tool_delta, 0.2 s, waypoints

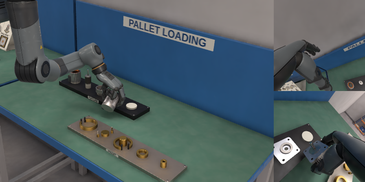R -74 702 1310, -6 100 3, 92 7 -39, 49, tips 16 13 124, 26 77 125, 6 79 125, -13 42 56. L -240 122 1571, 0 100 0, -47 0 -88, 96, tips 17 13 122, 29 -106 123, 6 -107 125, -18 -107 121. Camera 769, 2 45 89, 100 -5 0

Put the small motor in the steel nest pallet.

R497498494510504494486t503521496i499488498m500488496r500500500 L499501499500500500500
